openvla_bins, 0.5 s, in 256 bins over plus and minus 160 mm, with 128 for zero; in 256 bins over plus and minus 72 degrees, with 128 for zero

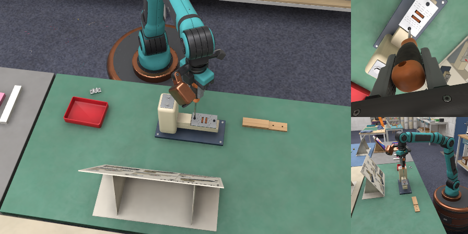R 68 -88 1309, 2 55 83, 66 62 -43, 33. Camera 1295, -2 -55 -83

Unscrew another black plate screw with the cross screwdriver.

128 131 131 129 157 171 55
